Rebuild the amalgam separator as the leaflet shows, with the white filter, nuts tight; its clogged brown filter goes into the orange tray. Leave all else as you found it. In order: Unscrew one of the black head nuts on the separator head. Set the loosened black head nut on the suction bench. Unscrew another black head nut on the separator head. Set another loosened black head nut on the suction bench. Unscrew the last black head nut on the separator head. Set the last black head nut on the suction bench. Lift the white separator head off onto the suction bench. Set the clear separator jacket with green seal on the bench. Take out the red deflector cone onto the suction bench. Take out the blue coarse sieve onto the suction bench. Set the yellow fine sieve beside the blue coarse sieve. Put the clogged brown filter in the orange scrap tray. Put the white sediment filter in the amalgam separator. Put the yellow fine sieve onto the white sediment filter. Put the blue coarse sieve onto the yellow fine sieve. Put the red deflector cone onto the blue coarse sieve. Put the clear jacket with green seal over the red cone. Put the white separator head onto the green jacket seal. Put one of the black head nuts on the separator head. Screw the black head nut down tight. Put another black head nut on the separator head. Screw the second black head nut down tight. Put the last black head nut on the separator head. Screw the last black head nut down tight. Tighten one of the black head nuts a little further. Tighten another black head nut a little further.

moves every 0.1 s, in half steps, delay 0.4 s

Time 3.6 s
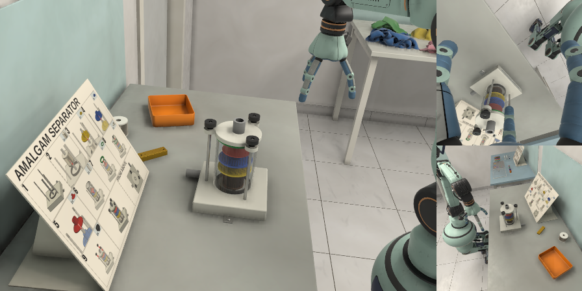C530 R576610510500600500529500404142t500418647i571541647m429541647e614545432

hold
B500499499
B500496498
B500491496
B500486493
B500482490
B499479489
B499475487
B499472485
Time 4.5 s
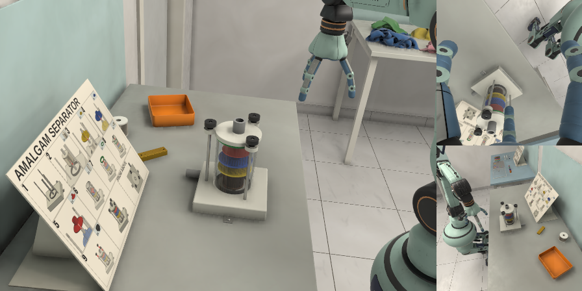C530 R576609512500600500528500404142t500418647i571541647m429541647e613545433

B500469483
B500467482
B499466482
B499464481
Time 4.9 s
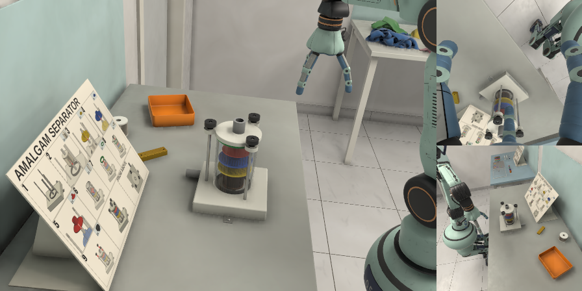C530 R577609522500600500525500403142t500418647i571541647m429541647e611545443

B499463480
B499462480
B499463481
B499464481
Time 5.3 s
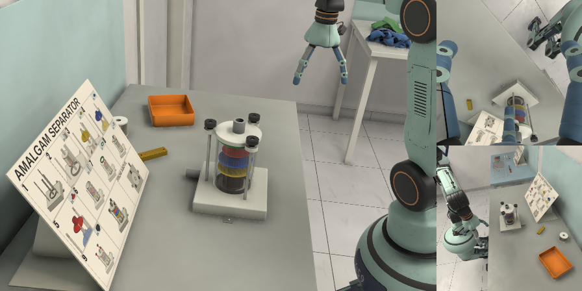C530 R578610539500600500520500402142t500418647i571541647m429541647e608545457

B499465481
B499467482
B499470484
B499472485
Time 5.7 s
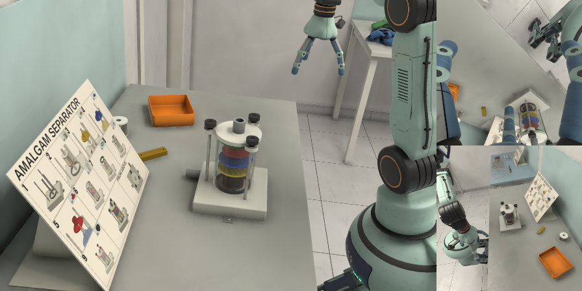C530 R581610558500600500514500401142t500418647i571541647m429541647e606545475

B499475486
B500478488
B500482491
B500486493
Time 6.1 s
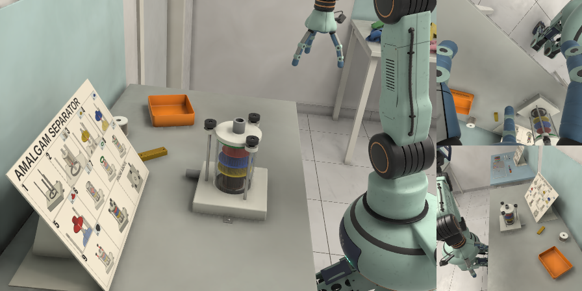C530 R585610575500600500508500400142t500418647i571541647m429541647e605545490

B500490495
B500495497
hold
hold
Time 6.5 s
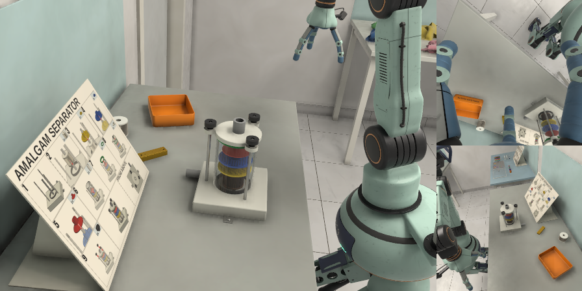C530 R588610586500600500505500400142t500418647i571541647m429541647e605545500

hold
hold
R469500484500536500500t500504500i496498500m504498500
R435502465500572500500t500511500i491495500m509495500
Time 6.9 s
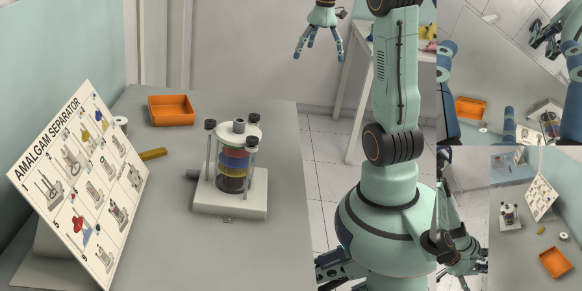C530 R589610589500600500504500400142t500418647i571541647m429541647e605545503

R417500452500592500500t500512500i490494500m510494500
R413500448500600500500t500504501i495497502m505497502
R415500445499604502500t500515503i479488503m521488503
R421502442500604503500t500504499i493496499m507496499
